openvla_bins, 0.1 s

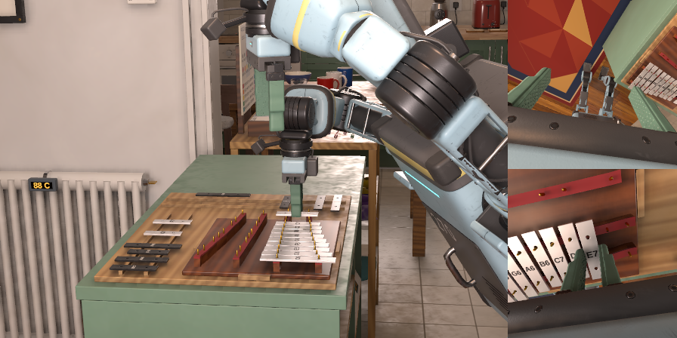R 92 86 1799, 3 97 25, 16 -25 95, 19. L 23 -80 1259, 3 97 25, -15 -24 96, 110. Base. Camera 600, -3 -97 -25

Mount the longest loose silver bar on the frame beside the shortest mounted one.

128 129 128 128 128 128 0 128 128 128 128 128 128 255 128 128 128
